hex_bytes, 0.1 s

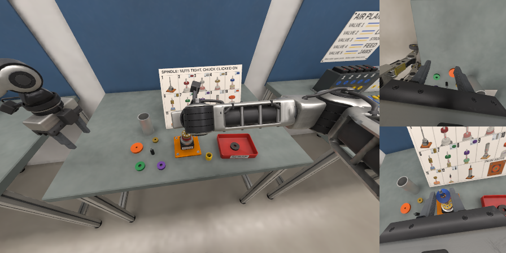R -12 317 356, -15 64 75, 98 0 20, 34. L -371 329 267, 0 100 0, 10 0 99, 58. Base. Head 0 46. Camera 509, 0 72 70, 100 0 0

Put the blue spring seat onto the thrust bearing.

7FF800807800800800CF380080080080080080079C800800800800800
